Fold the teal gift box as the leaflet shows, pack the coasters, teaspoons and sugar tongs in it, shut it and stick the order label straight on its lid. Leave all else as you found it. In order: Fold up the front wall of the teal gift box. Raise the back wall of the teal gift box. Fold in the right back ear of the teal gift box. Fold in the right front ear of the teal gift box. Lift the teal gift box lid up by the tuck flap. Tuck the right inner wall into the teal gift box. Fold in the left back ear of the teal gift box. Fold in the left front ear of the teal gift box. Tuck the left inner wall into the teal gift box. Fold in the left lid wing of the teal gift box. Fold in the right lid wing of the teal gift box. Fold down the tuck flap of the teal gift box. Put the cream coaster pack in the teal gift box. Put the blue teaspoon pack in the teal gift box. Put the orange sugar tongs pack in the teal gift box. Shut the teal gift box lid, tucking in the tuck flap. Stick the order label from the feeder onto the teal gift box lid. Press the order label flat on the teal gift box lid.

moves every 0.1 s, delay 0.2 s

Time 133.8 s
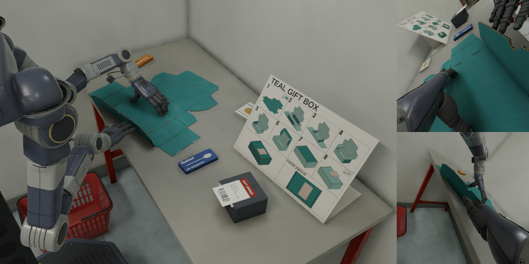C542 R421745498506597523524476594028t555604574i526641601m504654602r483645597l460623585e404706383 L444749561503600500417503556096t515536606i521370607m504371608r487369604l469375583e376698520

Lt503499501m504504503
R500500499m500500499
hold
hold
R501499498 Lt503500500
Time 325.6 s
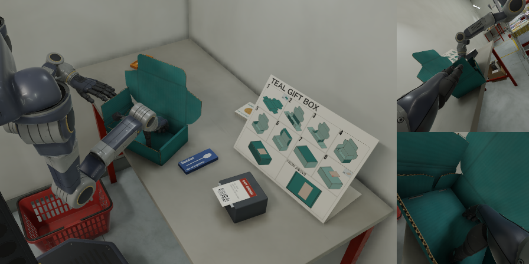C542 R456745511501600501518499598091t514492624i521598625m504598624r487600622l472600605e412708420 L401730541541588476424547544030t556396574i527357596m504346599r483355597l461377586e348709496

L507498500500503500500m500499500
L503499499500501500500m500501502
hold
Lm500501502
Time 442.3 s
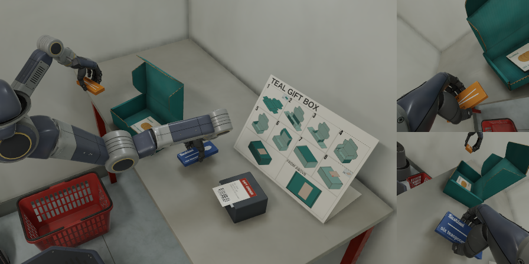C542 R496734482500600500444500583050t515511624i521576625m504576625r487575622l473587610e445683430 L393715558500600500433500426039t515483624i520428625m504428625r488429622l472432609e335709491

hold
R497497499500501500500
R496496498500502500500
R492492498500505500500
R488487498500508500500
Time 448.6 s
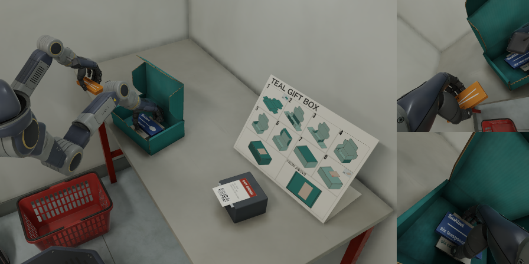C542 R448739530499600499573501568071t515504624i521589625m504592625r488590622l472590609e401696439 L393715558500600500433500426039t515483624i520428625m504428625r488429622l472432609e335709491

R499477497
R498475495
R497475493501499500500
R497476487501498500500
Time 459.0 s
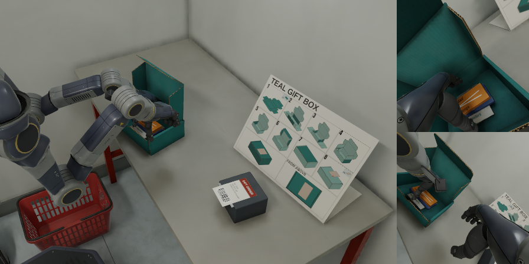C542 R468703476505600507554492583070t515504624i521589625m504590625r488590622l472590609e405706420 L450729527500600501426501433096t515512623i521396625m504394625r487393622l472397603e355703501

L482482497500507500500e490502503
L474487497500509500500
R499499500 L469491498501511499500
R499497501 L466493499501513498500
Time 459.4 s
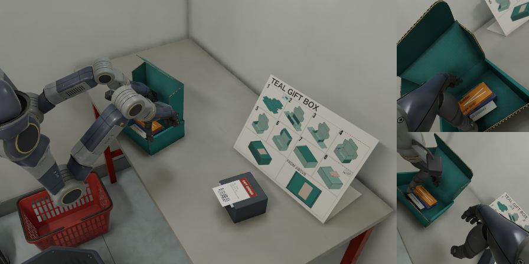C542 R468703476505600507554492583070t515504624i521589625m504590625r488590622l472590609e405706420 L442720526501600501419501441096t515512623i521396625m504394625r487393622l472397603e350704501

R499494503500501500500 L465495501501514498500
R497487507500502500500 L468497506501515499500
R495479512501502500500 L472499510500515499500
R494472517501503500500 L475500515500517498500
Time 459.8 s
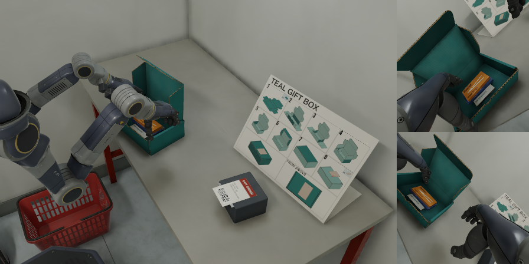C542 R468701477504600507555492583070t515504624i521589625m504590625r488590622l472590609e406705423 L429718526504600502410504456096t515512623i521396625m504394625r487393622l472397603e339708494

R493467520500504499500 L476500519500518498500
R492464522500504499500 L478499521500518498500
R492464523501504499500e504478533 L479499521501518497500
R493467526501504500500 L479500521501518497500
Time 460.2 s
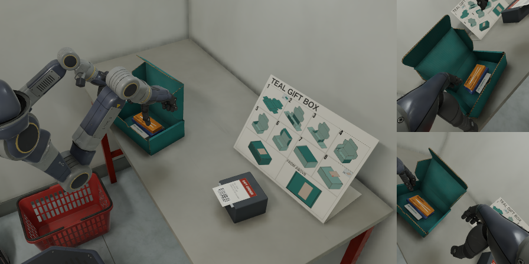C542 R465686486506600507560491580070t515504624i521589625m504590625r488590622l472590609e410698435 L418718534508600500402508484096t515512623i521396625m504394625r487393622l472397603e336709493

R494470530500504500500 L480501521500518498500
R495476534500503500500 L484501519500519498500
R496482538500503500500 L489502517499519498500
R497485540500504500500 L495503514499518498500
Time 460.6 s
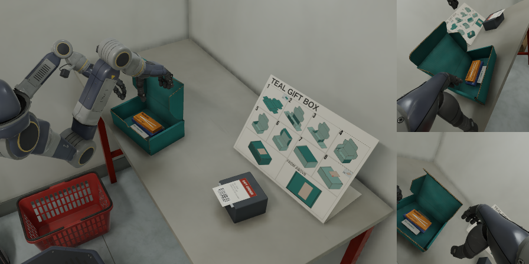C542 R462675498506600507564491576070t515504624i521589625m504590625r488590622l472590609e411688447 L410718542512599499401512508096t515512623i521396625m504394625r487393622l472397603e335707500

R497486541500504500500 L499502512498518498500
R497489541500503500500 L501502511498518498500
R497491541500503500500 L503503511498518498500
R498495538 L504504510498518498500
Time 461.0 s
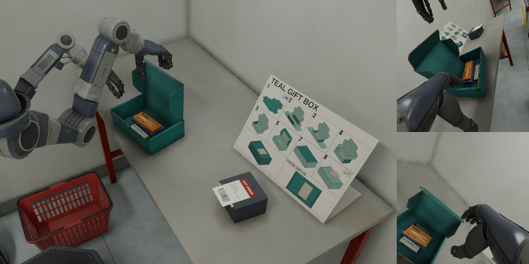C542 R461668519506600505568492573070t515504624i521589625m504590625r488590622l472590609e411678456 L409720549514599492409516538096t515512623i521396625m504394625r487393622l472397603e337702511

R500500535501502500500 L504504510498518498500
R502504532501503501500 L504504510498517498500
R503505531 L504504508498515498500
R504507529500502500500 L505505506499512499500
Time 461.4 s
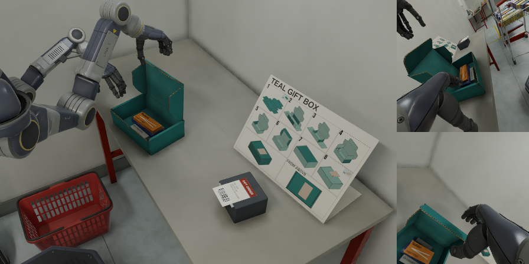C542 R461668535505600505571493570070t515504624i521589625m504590625r488590622l472590609e412669461 L410722554514598484423521561096t515512623i521396625m504394625r487393622l472397603e341694522

R504508527 L505507505500509499500
R504508521501501500500 L505508502500505499500
R505507515501501500500 L505508499500502500500
R504507509 L504506499
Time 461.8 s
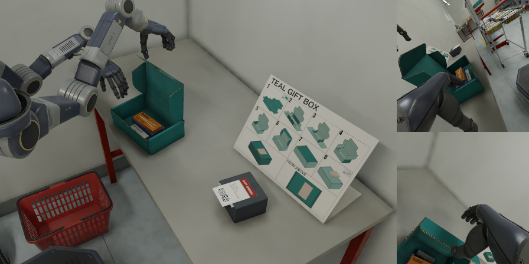C542 R462671548505600504573494568070t515504624i521589625m504590625r488590622l472590609e414660464 L412725557513597481433523571096t515512623i521396625m504394625r487393622l472397603e346689528

R503506504 L503505499
R502504501 L502503498
R501502499 L501501498
R500500498 L500500499
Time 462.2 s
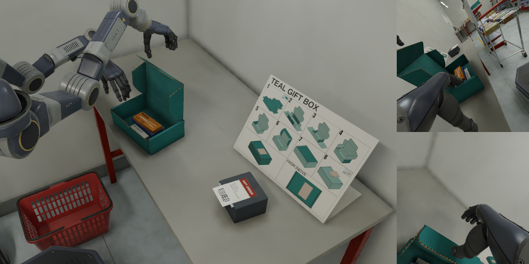C542 R464674551505600504573494568070t515504624i521589625m504590625r488590622l472590609e415658465 L414728557513597481433523571096t515512623i521396625m504394625r487393622l472397603e347688528

hold
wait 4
R500499497
hold
hold
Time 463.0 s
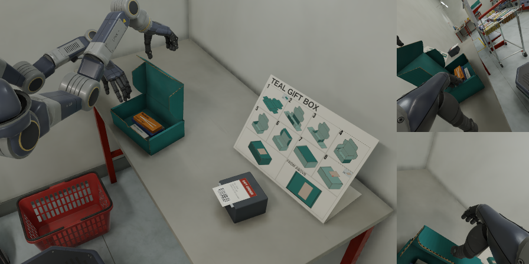C542 R464674551505600504573493568070t515504624i521589625m504590625r488590622l472590609e415659465 L414728557513597481433523571096t515512623i521396625m504394625r487393622l472397603e347688528

hold
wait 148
L499500498499501499500
L499501498499501498500
L500502499498500498500
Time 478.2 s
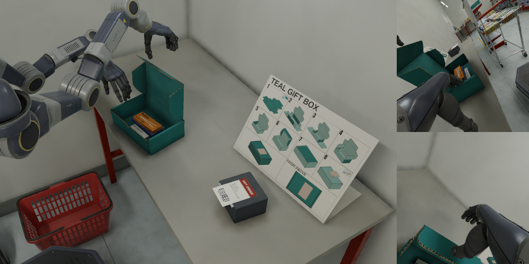C542 R464674551505600504573493568070t515504624i521589625m504590625r488590622l472590609e415659465 L414728557513597480434523571096t515512623i521396625m504394625r487393622l472397603e347688528

L499504500497499497500
L499503500497500497500
L499502499
hold
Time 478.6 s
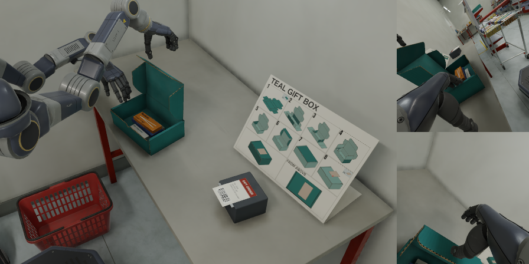C542 R464674551505600504573493568070t515504624i521589625m504590625r488590622l472590609e415659465 L414730557517596477435529570096t515512623i521396625m504394625r487393622l472397603e348688528

hold
hold
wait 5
L499501498
L500504498
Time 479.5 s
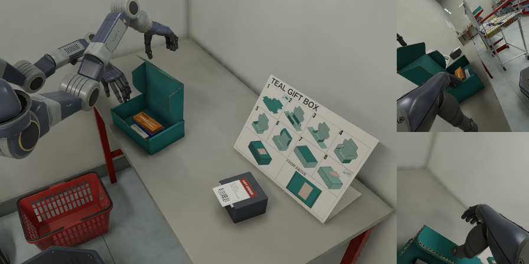C542 R464674551505600504573493568070t515504624i521589625m504590625r488590622l472590609e415659465 L414730557517596476435529570096t515512623i521396625m504394625r487393622l472397603e348687529

L500506498
L500507498500500500500
L500508498m500502501
L501509497
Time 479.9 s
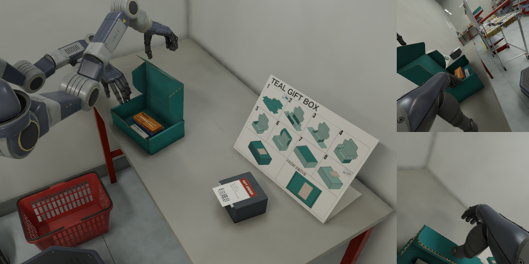C542 R463674551505600504573493568070t515504624i521589625m504590625r488590622l472590609e415659465 L414731557519595475435531570096t515512623i521395625m504391624r487393622l472397603e348687529

L501510496m500505502
L501511496
L501510496m499507502
L501511496m499508503
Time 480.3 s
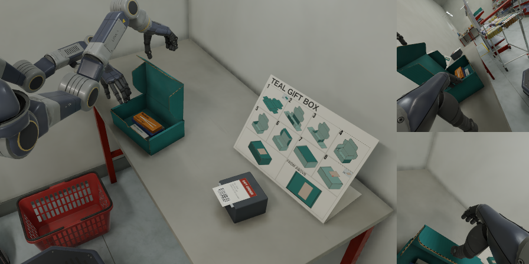C542 R463674551505600504573493568070t515504624i521589625m504590625r488590622l472590609e415659465 L414732557521595475436533569096t515512623i521395624m504390624r487393621l472397603e348687529

R501500499 L501512496
L501512496m499509503
Lm499511503
hold
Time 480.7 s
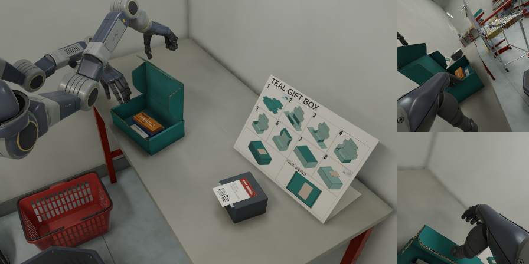C542 R463674551505600504573493568070t515504624i521589625m504590625r488590622l472590609e415659465 L414732557522594474436534569096t515512623i521394624m504389624r487393621l472397603e349687529

L501512496i500499499m499512503
Lm499513503
hold
L501513496m499514503
R501500499 Lm499515503
Li500497499m499515504
Lm499516504
hold
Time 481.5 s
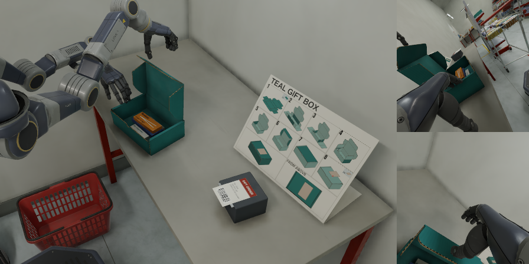C542 R464674550505600504573493568070t515504624i521589625m504590625r488590622l472590609e415659465 L414732557522594473437535569096t515512623i521395624m504390624r487393621l472397603e349686529

Lm499517503
L500514496
Lm499518503
Lm499519504r500500501
hold
Lm499520504
hold
Lm499521503
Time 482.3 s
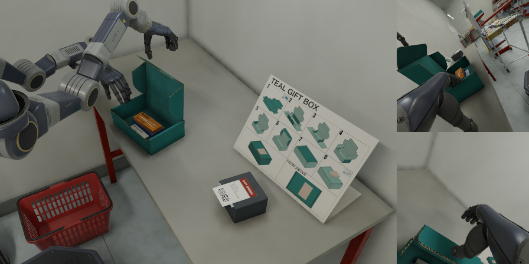C542 R464674550505600504573493568070t515504624i521589625m504590625r488590622l472590609e415659465 L415732557523594473437535569096t515512623i521394624m504391625r487393621l472397603e349686529

Lm499522503r500500499
hold
Lm499522503
Lm499523503
Li500499499
hold
Lm499524503
hold
Lm499524503
hold
Li501496498m499524503
hold
Lm499525503
Li501495498
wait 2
Li501495497
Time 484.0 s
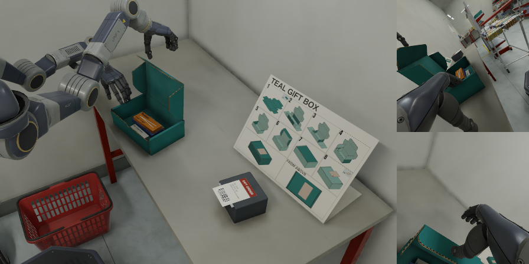C542 R464674550505600504573493568070t515504624i521589625m504590625r488590622l472590609e415658465 L415732557523594473437535569096t515512623i521395624m504392625r487393621l472397603e349686529

Lm499526503
Li501494497
Li500493497
hold
Li500493496
Lm499527502
hold
Li500499499
Li500502501
Li500502501
R501503500
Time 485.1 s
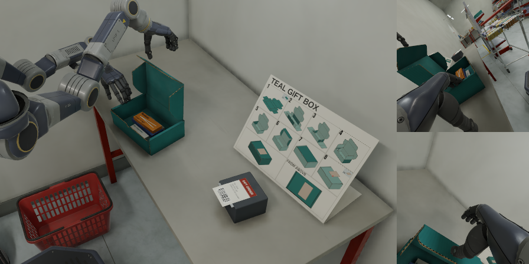C542 R464674550505600504573493568070t515504624i521589625m504590625r488590622l472590609e415658465 L415732557523594473437535570096t515512623i521392623m504394625r487393621l472397603e349687529

R501507500 Li500502501
R501510500 Lm500525503
R501512500
R500512499
